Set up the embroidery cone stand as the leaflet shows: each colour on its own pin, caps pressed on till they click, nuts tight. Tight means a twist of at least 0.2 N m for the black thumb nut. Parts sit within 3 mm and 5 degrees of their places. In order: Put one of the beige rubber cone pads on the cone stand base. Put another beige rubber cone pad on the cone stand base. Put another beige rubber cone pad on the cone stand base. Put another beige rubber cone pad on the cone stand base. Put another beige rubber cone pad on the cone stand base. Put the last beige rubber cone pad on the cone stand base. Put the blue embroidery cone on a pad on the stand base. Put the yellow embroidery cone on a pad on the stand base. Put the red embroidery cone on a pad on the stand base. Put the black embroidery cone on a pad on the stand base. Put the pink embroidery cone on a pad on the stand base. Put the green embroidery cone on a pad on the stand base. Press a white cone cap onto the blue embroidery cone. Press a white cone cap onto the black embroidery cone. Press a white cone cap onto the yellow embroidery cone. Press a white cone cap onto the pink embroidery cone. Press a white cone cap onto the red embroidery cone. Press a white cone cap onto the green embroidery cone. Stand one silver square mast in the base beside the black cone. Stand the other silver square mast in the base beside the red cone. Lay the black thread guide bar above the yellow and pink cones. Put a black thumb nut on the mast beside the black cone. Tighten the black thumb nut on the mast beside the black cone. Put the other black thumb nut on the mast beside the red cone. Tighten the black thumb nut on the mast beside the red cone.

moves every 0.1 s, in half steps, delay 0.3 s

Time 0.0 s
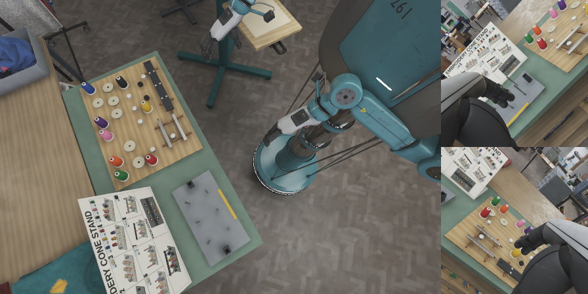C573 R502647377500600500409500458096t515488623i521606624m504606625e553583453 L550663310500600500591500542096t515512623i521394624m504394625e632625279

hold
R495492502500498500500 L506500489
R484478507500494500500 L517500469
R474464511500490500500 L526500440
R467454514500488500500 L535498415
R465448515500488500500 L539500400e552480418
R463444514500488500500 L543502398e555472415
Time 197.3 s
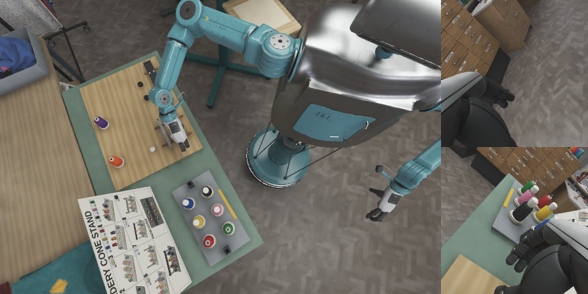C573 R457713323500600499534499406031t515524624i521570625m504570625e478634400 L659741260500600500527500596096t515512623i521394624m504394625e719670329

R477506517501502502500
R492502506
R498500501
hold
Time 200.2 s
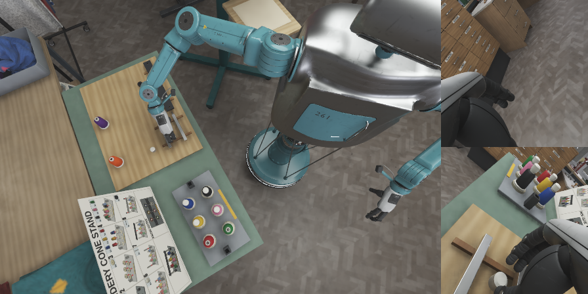C573 R442724335500600500533500406032t515524624i521570626m505570626e476639396 L659741260500600500527500596096t515512623i521394624m504394625e719670329

R498516501502480499500e465452430
R499520503e476468445
R493514510e491490475
R492504517498500501500e496498495
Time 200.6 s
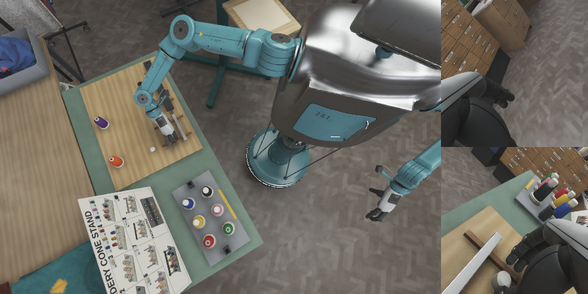C573 R441727334501600500553500415032t515524624i521570626m505570626e471638387 L659741260500600500527500596096t515512623i521394624m504394625e719670329

R491504519
R496508511
R501508502503500501500
R502506499
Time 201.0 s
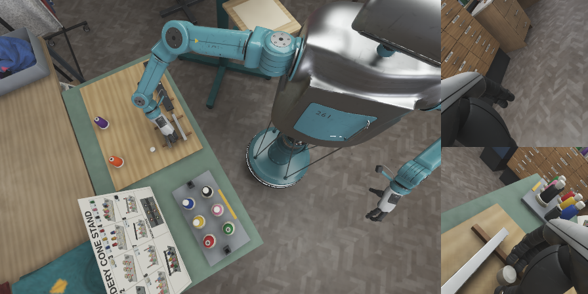C573 R441729336501600500557499418032t515524624i521571626m505570626e468634380 L659741260500600500527500596096t515512623i521394624m504394625e718670329

hold
Rm499502500
Rm499503500
hold
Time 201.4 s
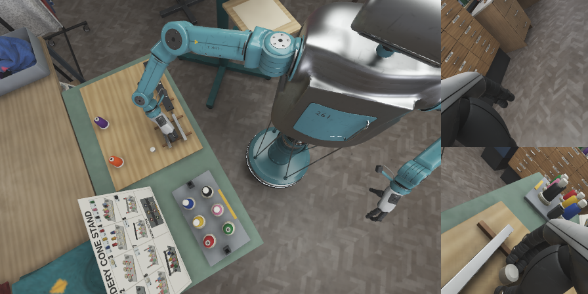C573 R440730337500600500557500418031t515524624i521570626m505569625e468634379 L659741260500600500527500596096t515512623i521394624m504394625e718670329

Rm500503501
Rt500504500i500494500m500497501
hold
Ri500493500m500496501
Rt500504500i500493499m500495500
Ri500493499m500495500
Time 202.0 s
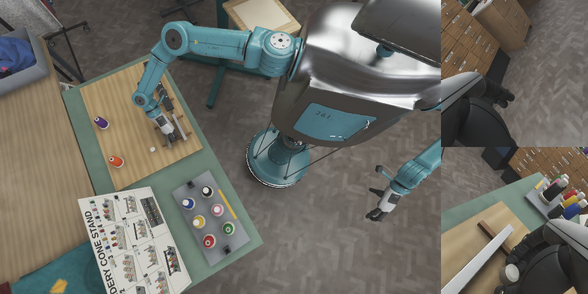C573 R440731337500600500557500418030t515524624i521569626m504568625e468634379 L659741260500600500527500596096t515512623i521394624m504394625e718670329

Rt500504500i500494500m500495500
Rt500499500i500501500m500498500
Rt500507498i500497499m500498499
Rt501515496i499492497m500496498
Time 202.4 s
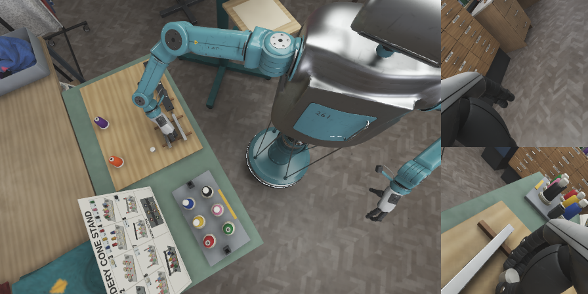C573 R440731337500600501557500418018t515528624i521560625m504562625e468634379 L659741260500600500527500596096t515512623i521394624m504394625e718670329

Rt502518494i499489496m500495497
R500490500t501513496i499492497m501496498
R499472498t501514496i500491497m501494498
R515452489499504498500i500490497
